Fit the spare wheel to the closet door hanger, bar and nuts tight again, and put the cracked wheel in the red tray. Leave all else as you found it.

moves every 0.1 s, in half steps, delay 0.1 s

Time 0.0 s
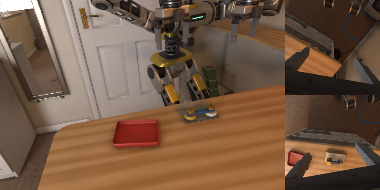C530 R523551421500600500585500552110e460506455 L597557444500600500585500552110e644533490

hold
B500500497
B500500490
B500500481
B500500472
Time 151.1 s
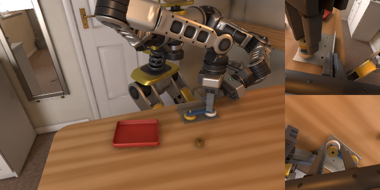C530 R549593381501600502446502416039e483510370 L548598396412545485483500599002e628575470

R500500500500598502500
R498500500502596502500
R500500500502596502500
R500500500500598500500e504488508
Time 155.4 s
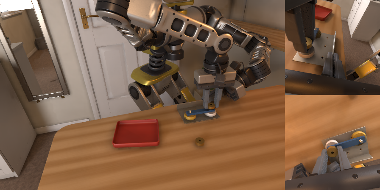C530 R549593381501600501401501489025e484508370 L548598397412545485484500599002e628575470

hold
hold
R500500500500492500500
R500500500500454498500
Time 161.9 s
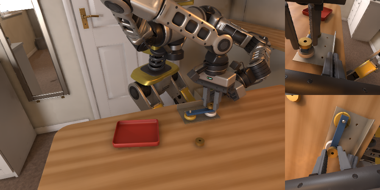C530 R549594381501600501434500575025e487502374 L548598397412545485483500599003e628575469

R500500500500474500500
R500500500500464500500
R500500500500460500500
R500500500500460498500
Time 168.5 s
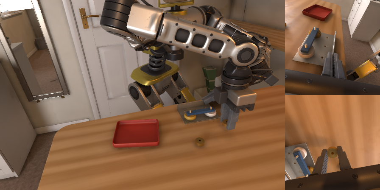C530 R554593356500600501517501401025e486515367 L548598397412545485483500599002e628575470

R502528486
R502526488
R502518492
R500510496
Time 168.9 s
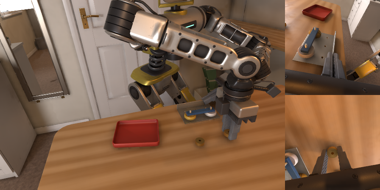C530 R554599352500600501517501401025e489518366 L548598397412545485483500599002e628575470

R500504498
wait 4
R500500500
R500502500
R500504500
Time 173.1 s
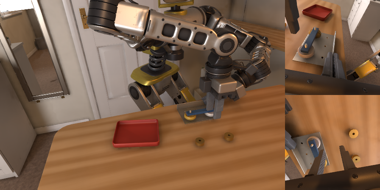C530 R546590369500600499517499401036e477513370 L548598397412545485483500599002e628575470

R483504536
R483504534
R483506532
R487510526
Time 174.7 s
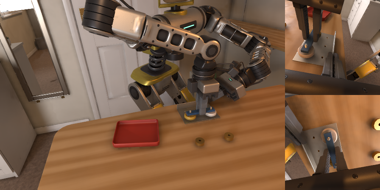C530 R541597379500600500516500401015e475514370 L548598397412545485483500599002e628575470

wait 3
R500498500
R500494500500498500500
R500490500
R500488500
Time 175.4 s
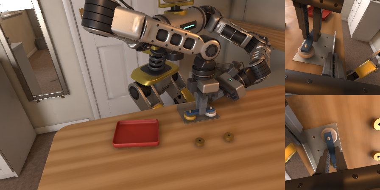C530 R541596379500600500517500401015e474514370 L548598396412545485484500599002e628575469

R500484500
R500480498
R500480494
R502486490
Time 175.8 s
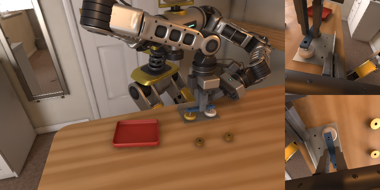C530 R541593379500600500517500401015e473513371 L548598396412545485483500599002e628575469

R502494484
R503500478e498510496
R503504476
R505504476
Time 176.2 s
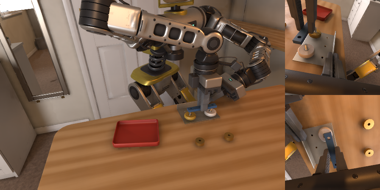C530 R541591376500600500517500401015e473514370 L548598397412545485483500599002e628575469

R505502478
R505502478
R505504476
R505506476
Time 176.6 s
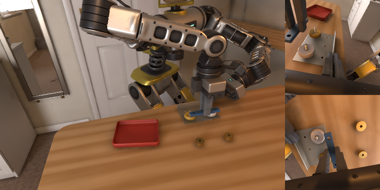C530 R542592371500600500517500401015e473515370 L548598397412545485483500599002e628575469

R503510480
R502512482
R502516484
R502520488
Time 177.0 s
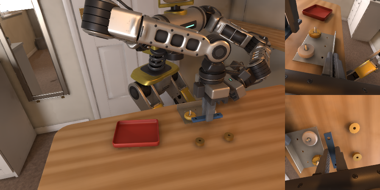C530 R543594366500600500517500401015e474515369 L548598397412545485483500599002e628575470

R502520492
R502520494
R502518496
R502514498
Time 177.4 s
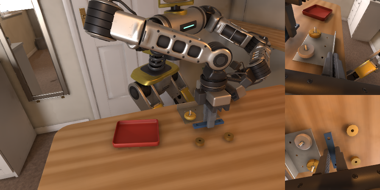C530 R543599364500600500517500401015e477517368 L548598396412545485483500599002e628575469

R500508498
R500506498
R500502500502500500500
hold
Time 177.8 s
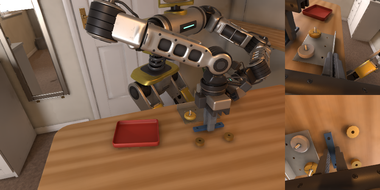C530 R543601363500600500517500401015e477517368 L548598396412545485483500599002e628575469

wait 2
R500500500
R500502500
R500504500
R500504500
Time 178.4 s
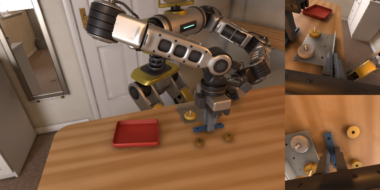C530 R543601363500600501517501401015e477517368 L548598396412545485483500599002e628575470

R500504500
R500504500
R500504500498500500500
R500500500500500500500
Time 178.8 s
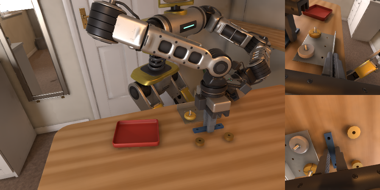C530 R543602363500600500517500401015e477518367 L548598397412545485483500599002e628575469

hold
hold
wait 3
R500500500500500500515
hold
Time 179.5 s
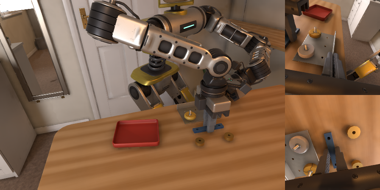C530 R543602363500600501517501401015e477518367 L548598397412545485483500599002e628575470

R500500500498500500500
hold
hold
hold
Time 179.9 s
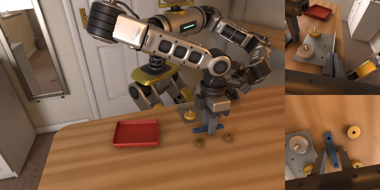C530 R543602363500600500517500401030e477518368 L548598397412545485483500599002e628575470

R500494500
R502486500
R500480500
R498478500
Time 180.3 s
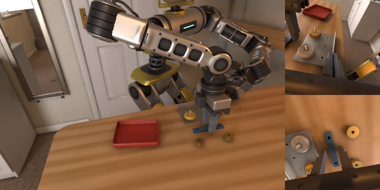C530 R543600363500600500517500401030e477517368 L548598397412545485483500599002e628575470

R498482500502500500500
R500486500
R500492498
hold
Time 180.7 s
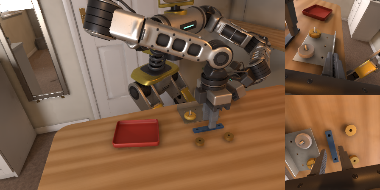C530 R543596363500600500517500401030e476516369 L548598397412545485483500599002e628575470

hold
hold
R500498502500500500524
R500498502500502500500
R498496502500506500500
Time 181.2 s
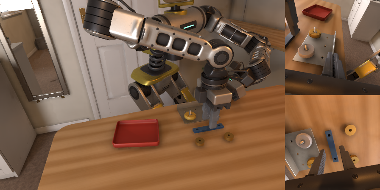C530 R543596363500600500517500401050e476516369 L548598397412545485483500599002e628575470

R498496502500510500500
R496494504500514500500
R496492504500516500500
R494490506500520500500
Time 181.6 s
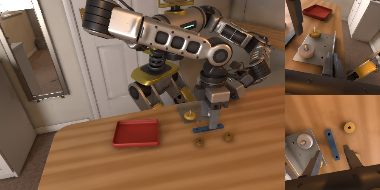C530 R542594364500600500508500400054e475515369 L548598396412545485483500599002e628575470

R494488506500524500500
R494488506500526500500
R492488508500528500500
R490488510500530500500
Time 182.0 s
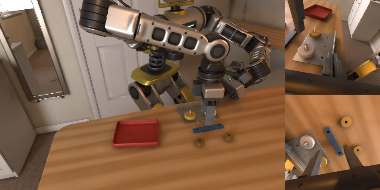C530 R541592365500600500489500401054e473514370 L548598396412545485483500599002e628575470

R490490510500532500500
R492492510500532500500e490502504
R492494512500532500500e490500504
R492496512500532500500e492500504
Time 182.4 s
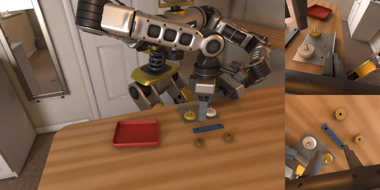C530 R539590368501600500465500406054e470513371 L548598397412545485483500599002e628575469

R492498512500532500500
R490500512500532500500
R490500512500530500500
R490500514500530502500
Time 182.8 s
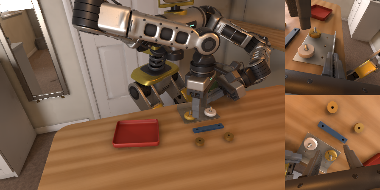C530 R537589370501600500443500418054e468513373 L548598397412545485483500599002e628575470

R492500514500532502500
R490500514500530500500
R490500514500530500500
R490502514500532500500
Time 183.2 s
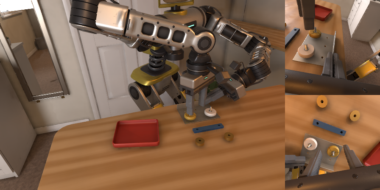C530 R535589373500600500425500433054e466512374 L548598397412545485483500599002e628575470

R492500514500532500500
R492500514500530500500e490506502
R492500512500530500500
R492502510500532500500
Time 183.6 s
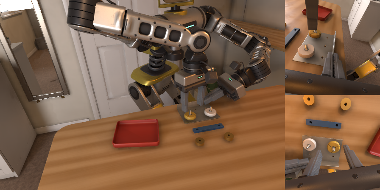C530 R533590376500600500411500454054e464513374 L548598397412545485483500599002e628575470

R494502510500532500500
R498508506502528500500
R500514502502522500500
R500518500500514500500
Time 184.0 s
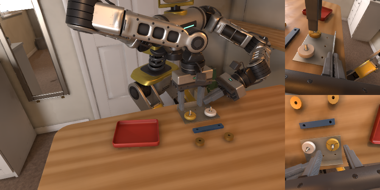C530 R532591378500600500403500475054e463513375 L548598397412545485483500599002e628575469

R498520500500510500500
R500518500500506500500
R500514500500504500500
R500510500
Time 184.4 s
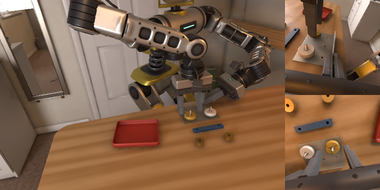C530 R532595378500600500402500482054e465513374 L548598397412545485483500599002e628575469

R500506500500502500500
hold
hold
R500502500
R500506500
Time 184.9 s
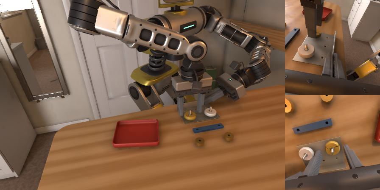C530 R532596378500600500401500483054e465513374 L548598397412545485483500599002e628575470

R500510500
R500512500
R500512498
R500512498
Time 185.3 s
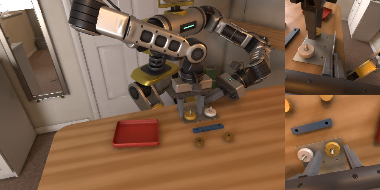C530 R532598378500600500401500483054e466513373 L548598397412545485483500599002e628575469

R500510500
R500508500
hold
R500502500
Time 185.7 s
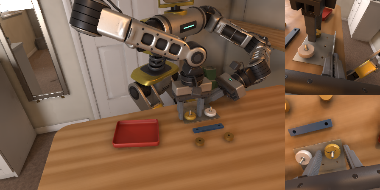C530 R532600378500600500401500483054e467514373 L548598397412545485483500599002e628575470

hold
hold
R500500500498500500460
R500500500498500500460
R500498500500500500460
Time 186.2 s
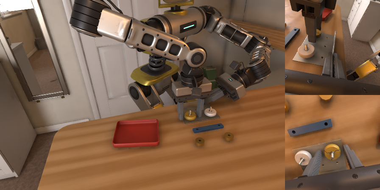C530 R532600378500600500401500483046e467514373 L548598397412545485483500599002e628575470

R500500500502500500490
R500500500500500500490
R500500500500500500490
hold
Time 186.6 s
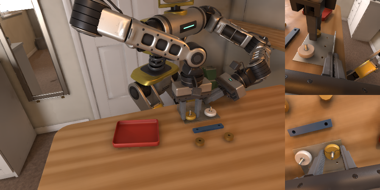C530 R532600378500600500401500483038e467514373 L548598397412545485483500599002e628575470

hold
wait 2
R500498500
R500496500
R500494500
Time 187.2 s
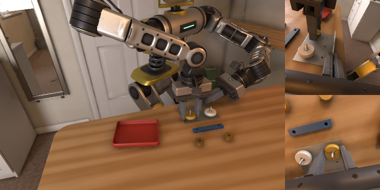C530 R532600378500600500401500483038e467514373 L548598396412545485483500599002e628575470

R500490500
R500486500
R500484500
R500480500
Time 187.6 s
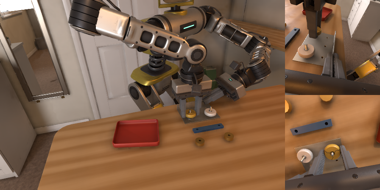C530 R532598378500600500401500483038e466513373 L548598396412545485483500599002e628575470

R500476500
R500474500
R496472498
R486476496500502500500
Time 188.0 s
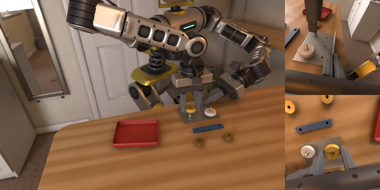C530 R532592378500600500401500483038e464512375 L548598396412545485483500599002e628575470

R476482493500504500500e464524507
R470486491500504502500
R468488489500504502500
R466492489500504500500
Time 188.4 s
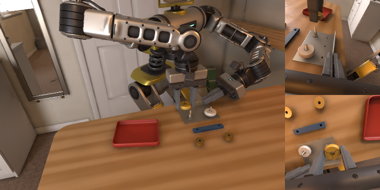C530 R525588376500600500401500486038e455518377 L548598397412545485483500599002e628575470

R466496489500504500500
R466498489500504502500
R466498489500504502500
R468500487500504500500
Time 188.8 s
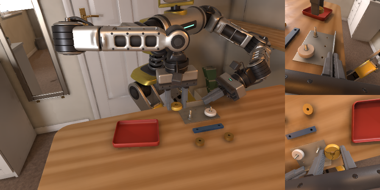C530 R519587374500600500401500489038e448527379 L548598397412545485483500599002e628575470

R468502487498504500500
R468504487
R468504487500502502500e496590514
R466504485500504502500e496558518
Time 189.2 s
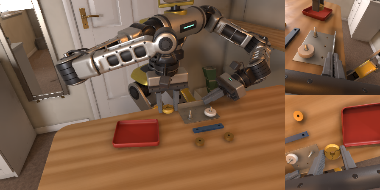C530 R512588371501600500400501491038e443551382 L548598397412545485483500599002e628575470

R464506485500504502500e489542522
R466506487500504502500e487530522
R466506487500504500500e487524524
R466506485500504500500e487522524
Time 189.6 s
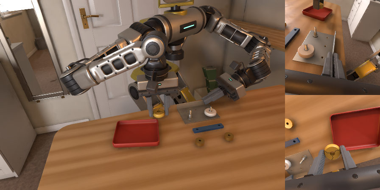C530 R504589368500600500400500494038e441562386 L548598397412545485483500599002e628575470

R468508485500504502500e487518522
R468508487500504502500e483510524
R468508489498504500500e483506526
R470510489e483506526
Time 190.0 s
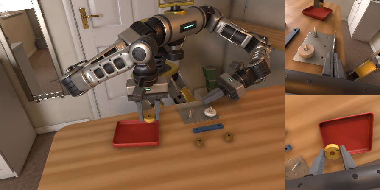C530 R496591365500600500400500497038e437566393 L548598397412545485483500599002e628575470

R470512489500504500500e485504524
R472514491e487502522
R476516493e485500522
R482518496500502502500e488498518
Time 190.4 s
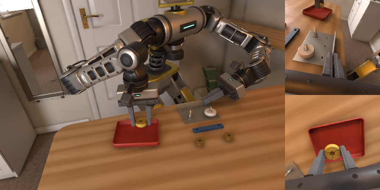C530 R491593363500600500400500499038e435567398 L548598397412545485483500599002e628575470

R488518496e490500514
R490518498e490498514
R492516498e488494514
R494512500e492494510
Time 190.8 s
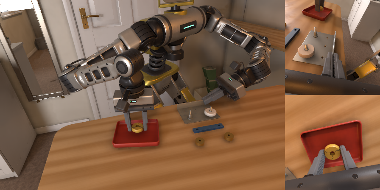C530 R487598362500600500400500500038e432566402 L548598397412545485483500599002e628575470

R496508500500502500500e494496508
R498506500e494496506
hold
hold
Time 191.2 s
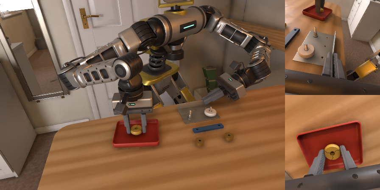C530 R487599362500600500400500501038e431565403 L548598397412545485483500599002e628575470

hold
R500500500
R500502500
R498504500
R498504498
R500506498
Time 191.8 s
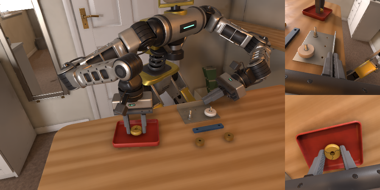C530 R487600362500600500400500501038e431565403 L548598397412545485483500599002e628575470

R500506500
R500506500
R500506500
R498506500500498498500
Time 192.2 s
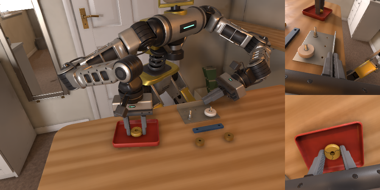C530 R487601362500600500400500501038e431565403 L548598397412545485483500599002e628575470

R498506500
R500500500500500500500
hold
hold
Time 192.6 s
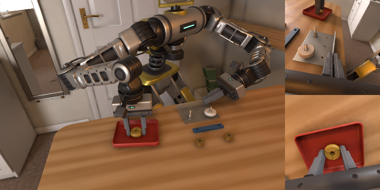C530 R487601362500600500400500500038e431566403 L548598397412545485483500599002e628575470

hold
hold
hold
R500500500500500500516
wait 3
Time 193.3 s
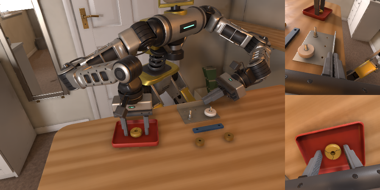C530 R487601362500600500400500500054e431566403 L548598397412545485483500599002e628575470

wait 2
R500498500
R500494500
R500490500
R500486500
R500480500
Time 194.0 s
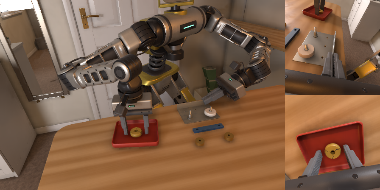C530 R487600362500600500400500500054e431566403 L548598397412545485483500599002e628575470

R500474500
R500470496
R498468488498502500500
R497474476496502500500
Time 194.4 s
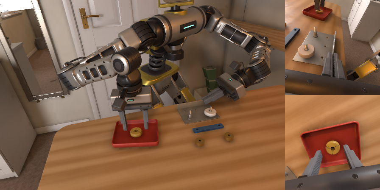C530 R487594362500600500400500500054e432565401 L548598397412545485483500599002e628575470

R493482462496502500500
R491486452494502500500
R491488448492502502500
R491490446492502502500
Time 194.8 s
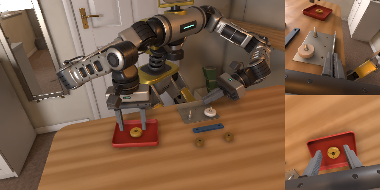C530 R485590354501600496400501502054e433562398 L548598397412545485483500599002e628575470

R491492446492502500500
R491492446490502500500
R492492444490504500500
R492494444492504500500
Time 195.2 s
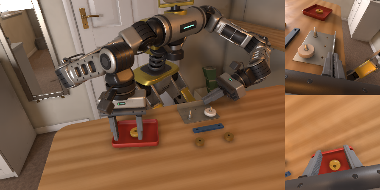C530 R483588342500599490400500504054e434559394 L548598397412545485483500599002e628575470

R492496444492502502500
R491496446492502502500
R491496446492502500500
R490498444492502500500
